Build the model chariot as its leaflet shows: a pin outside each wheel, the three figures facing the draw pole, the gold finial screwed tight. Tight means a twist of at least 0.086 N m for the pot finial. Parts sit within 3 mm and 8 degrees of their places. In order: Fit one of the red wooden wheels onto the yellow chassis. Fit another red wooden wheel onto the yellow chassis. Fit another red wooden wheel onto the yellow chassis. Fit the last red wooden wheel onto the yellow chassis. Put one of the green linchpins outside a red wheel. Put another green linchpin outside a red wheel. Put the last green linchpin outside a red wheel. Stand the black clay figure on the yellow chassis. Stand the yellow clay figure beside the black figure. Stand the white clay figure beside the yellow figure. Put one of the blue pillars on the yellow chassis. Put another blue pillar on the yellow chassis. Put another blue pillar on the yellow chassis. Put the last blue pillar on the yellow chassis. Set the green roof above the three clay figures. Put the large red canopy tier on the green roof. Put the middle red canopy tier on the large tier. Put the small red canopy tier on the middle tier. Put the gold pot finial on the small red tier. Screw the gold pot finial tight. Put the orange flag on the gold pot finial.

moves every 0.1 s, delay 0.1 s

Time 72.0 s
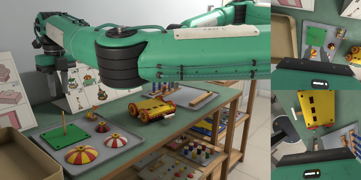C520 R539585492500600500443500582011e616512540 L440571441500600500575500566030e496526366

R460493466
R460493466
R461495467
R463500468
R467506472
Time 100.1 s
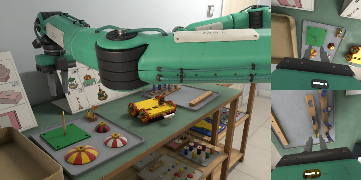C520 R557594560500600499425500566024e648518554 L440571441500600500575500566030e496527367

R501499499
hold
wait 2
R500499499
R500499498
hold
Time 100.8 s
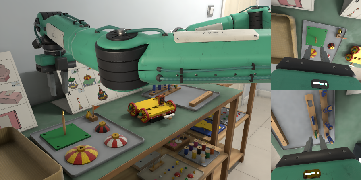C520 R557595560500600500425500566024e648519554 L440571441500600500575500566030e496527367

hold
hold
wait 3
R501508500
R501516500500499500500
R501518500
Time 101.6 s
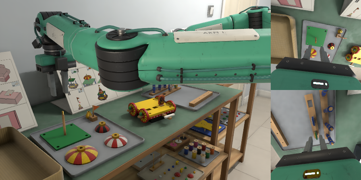C520 R557597560500600500424500566024e648519554 L440571441500600500575500566030e496527367

R501514499
R501508499
hold
hold
R501499499500500500476
hold
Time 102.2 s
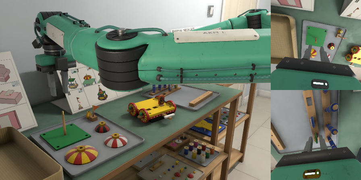C520 R557602560500600500424500565024e647523554 L440571441500600500575500566030e496527367

hold
hold
hold
hold
R501485499
R500471498
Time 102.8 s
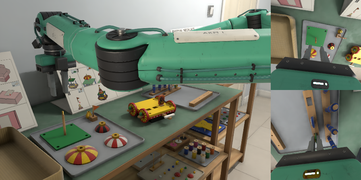C520 R557600560500600500424500565007e647522554 L440571441500600500575500566030e496527367

R497459491501501500500
R493457481500502500500
R487464467500503500500
R483478457500504500500e478488493
R480488450500504500500e473492491
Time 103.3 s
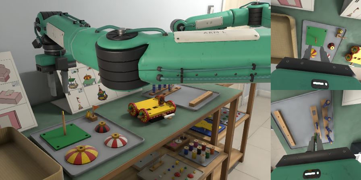C520 R553583550500600500426500568007e646515553 L440571441500600500575500566030e496527367

R479491450500504500500e469494489
R480493450500504500500e469496488
R480493449499505500500e467496486
R480493449499505500500
R479492449500504500500
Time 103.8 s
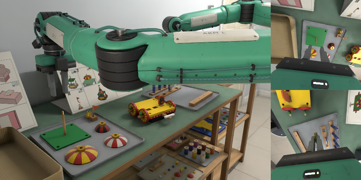C520 R541579524500600500432500574007e632511548 L440571441500600500575500566030e496527367

R479492450500504500500
R480493450500505500500
R480493450499505501500
R480494451500504501500
R481498452500504500500
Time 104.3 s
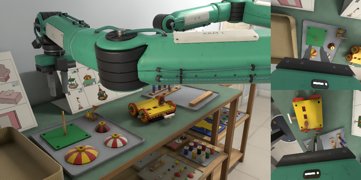C520 R529576498500600500439500579007e614509538 L440571441500600500575500566030e496527367

R483504456500504500500e470501474
R488515468
R493523479499502501500
R497526490
R500522497
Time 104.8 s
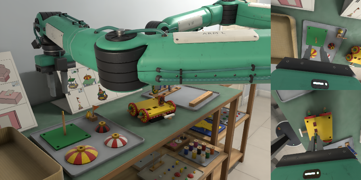C520 R521583481500600500443500582007e601511527 L440571441500600500575500566030e496527367

R501513500
hold
hold
hold
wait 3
R502499501
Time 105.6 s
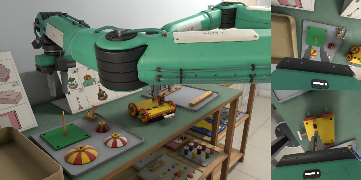C520 R521588480500600500443500582007e600514527 L440571441500600500575500566030e496527367

hold
hold
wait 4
R502507501
R503515502
R503515502
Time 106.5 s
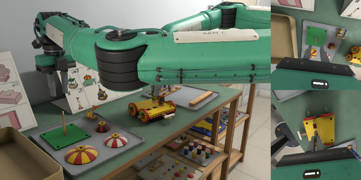C520 R521589481500600500443500582007e600515527 L440571441500600500575500566030e496527367

R502510501
hold
R501501499501500500500
hold
R502499500
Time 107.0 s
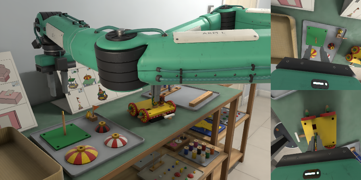C520 R521594481500600500443500582007e599518527 L440571441500600500575500566030e496527367

hold
R501502501
R501505500
hold
hold
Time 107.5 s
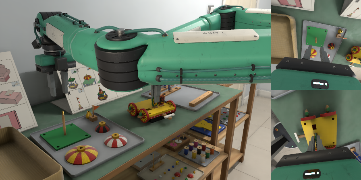C520 R521595481500600500443500582007e599518527 L440571441500600500575500566030e496527367

hold
R502500500500500500517
hold
hold
hold
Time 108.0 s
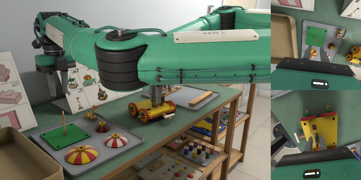C520 R522596481500600501443500582024e599518526 L440571441500600500575500566030e496527367

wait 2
R501486501
R501473502
R504461507
R508459514499498500500
R512468529500497500500
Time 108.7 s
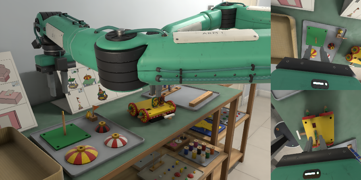C520 R522586482500600501443500582024e601514528 L440571441500600500575500566030e496527367

R516484541500496500500
R519496548500495500500e527497522
R519501549500494500500
R519503549500494500500
R519504549500495500500
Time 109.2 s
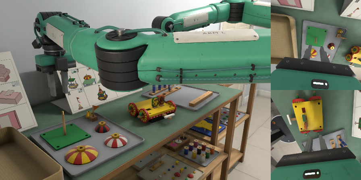C520 R530578503500600500437500577024e614509538 L440571441500600500575500566030e496527367

R519504550500495500500
R519504549500495500500
R519504549501495500500
R519504548501495500500
R518506547500495500500
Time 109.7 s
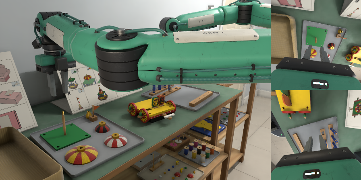C520 R540581528500600500429500571024e630512547 L440571441500600500575500566030e496527367

R517510543500495500500e516505507
R513517534e509507504
R509523522501498500500
R505525512
R503521505500499500500
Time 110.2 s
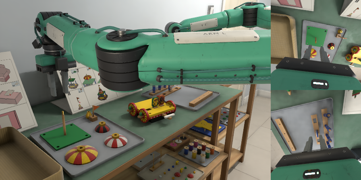C520 R547589548500600500425500566024e639516551 L440571441500600500575500566030e496527367

R501512501
R501504499
hold
hold
hold
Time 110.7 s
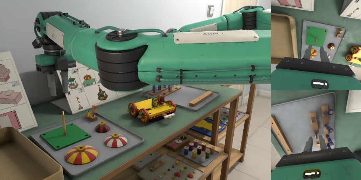C520 R548595549500600500424500565024e639519551 L440571441500600500575500566030e496527367

hold
hold
R500499499
hold
hold
R501499499
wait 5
R501507500
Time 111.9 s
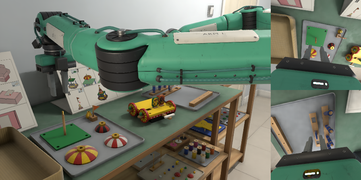C520 R548595549500600500424500565024e639519551 L440571441500600500575500566030e496527367

R501515500
R501518499
R501514499
R501507499
R501501499
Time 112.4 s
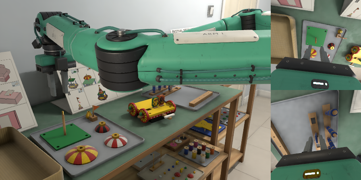C520 R548602549500600500424500565024e638522551 L440571441500600500575500566030e496527367

R501499499
R501499500500500500476
R501499500
hold
hold
hold
